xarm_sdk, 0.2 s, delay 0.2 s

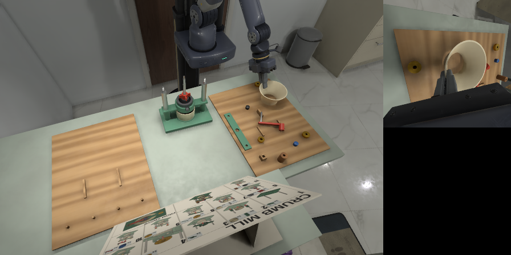R 503 112 912, 44 11 -89, 86 21 46, 2. Base. Camera 1036 -458 1582, -53 22 -82, 37 93 0
arm.set_servo_cartesian([502.7, 111.5, 911.8, 152.8, -0.2, 103.7])
arm.set_gripper_position(15)
base.move(0.0, 0.0, 0.0)

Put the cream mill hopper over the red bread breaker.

arm.set_servo_cartesian([502.6, 108.4, 962.4, 152.8, -0.2, 103.5])
arm.set_gripper_position(22)
base.move(0.1, 0.1, 0.0)
